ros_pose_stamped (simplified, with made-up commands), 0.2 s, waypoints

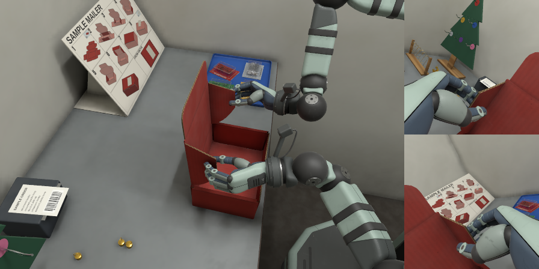R 558 -112 947, 89 39 -23, 40 -92 0, 16, tips 12 25 104, 15 53 105, 5 54 106, -11 50 102. L 565 110 947, 87 -44 -23, -45 -89 1, 12, tips 13 -27 105, 17 -52 106, 5 -51 105, -10 -47 102. Base. Camera 508 538 1504, 13 -67 -73, -98 -21 2
right_pose: {position: {x: 0.5576, y: -0.1122, z: 0.9468}, orientation: {x: -0.767, y: -0.158, z: -0.609, w: 0.127}}
right_gripper: {position: 0.0157}
right_thumb: {thumb_x: 0.0119, thumb_y: 0.0254, thumb_z: 0.1041}
right_index: {index_x: 0.0154, index_y: 0.0531, index_z: 0.1049}
right_middle: {middle_x: 0.0053, middle_y: 0.0542, middle_z: 0.1058}
right_ring: {ring_x: -0.0105, ring_y: 0.0505, ring_z: 0.1019}
left_pose: {position: {x: 0.5653, y: 0.1100, z: 0.9474}, orientation: {x: 0.763, y: -0.178, z: 0.604, w: 0.144}}
left_gripper: {position: 0.0120}
left_thumb: {thumb_x: 0.0129, thumb_y: -0.0270, thumb_z: 0.1047}
left_index: {index_x: 0.0174, index_y: -0.0522, index_z: 0.1059}
left_middle: {middle_x: 0.0046, middle_y: -0.0509, middle_z: 0.1051}
left_ring: {ring_x: -0.0105, ring_y: -0.0474, ring_z: 0.1019}
base: {forward: 0.0000, left: 0.0000, turn_left: 0.000}

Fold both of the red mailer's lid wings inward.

right_pose: {position: {x: 0.5428, y: -0.1187, z: 0.9503}, orientation: {x: -0.767, y: -0.159, z: -0.609, w: 0.128}}
right_gripper: {position: 0.0358}
right_thumb: {thumb_x: 0.0129, thumb_y: 0.0138, thumb_z: 0.1041}
right_index: {index_x: 0.0165, index_y: 0.0657, index_z: 0.1048}
right_middle: {middle_x: 0.0043, middle_y: 0.0646, middle_z: 0.1053}
right_ring: {ring_x: -0.0105, ring_y: 0.0644, ring_z: 0.1019}
left_pose: {position: {x: 0.5508, y: 0.1185, z: 0.9503}, orientation: {x: 0.763, y: -0.178, z: 0.605, w: 0.144}}
left_gripper: {position: 0.0347}
left_thumb: {thumb_x: 0.0124, thumb_y: -0.0159, thumb_z: 0.1042}
left_index: {index_x: 0.0174, index_y: -0.0678, index_z: 0.1028}
left_middle: {middle_x: 0.0036, middle_y: -0.0630, middle_z: 0.1051}
left_ring: {ring_x: -0.0110, ring_y: -0.0626, ring_z: 0.1025}
base: {forward: -0.0001, left: 0.0000, turn_left: 0.000}
